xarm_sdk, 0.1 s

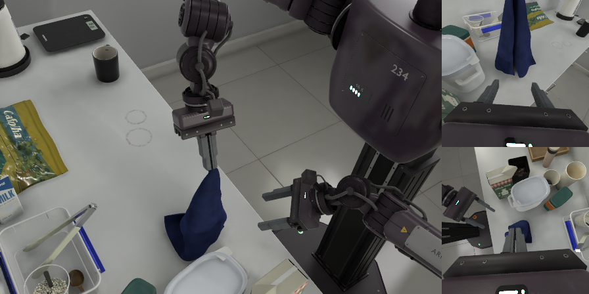R 461 -93 288, 6 41 -91, 99 -14 0, 2. L 351 -12 138, 57 -56 -60, -69 -73 2, 70. Camera 811 389 979, -42 -54 -73, -83 55 7
right.set_servo_cartesian([461.3, -92.9, 288.0, 180.0, -24.7, 81.9])
right.set_gripper_position(19)
left.set_servo_cartesian([350.8, -11.7, 138.1, 177.7, -53.2, -41.4])
left.set_gripper_position(540)

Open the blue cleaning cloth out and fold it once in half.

right.set_servo_cartesian([461.3, -93.0, 288.0, 180.0, -24.8, 82.0])
right.set_gripper_position(0)
left.set_servo_cartesian([355.9, -21.3, 135.0, 177.2, -52.1, -32.1])
left.set_gripper_position(293)
